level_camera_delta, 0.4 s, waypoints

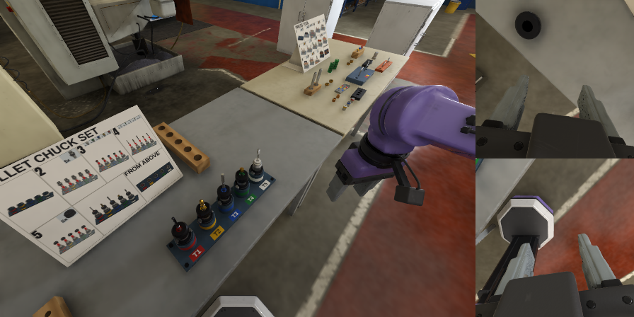R 247 371 228, 0 100 1, 98 0 19, 59. L -734 491 127, 2 100 0, 100 -2 -9, 66. Base. Head 0 49. Camera 1475, 0 75 66, 100 0 0

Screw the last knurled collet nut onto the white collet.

R500500500500500500500 L455551555501485502500 B500500500
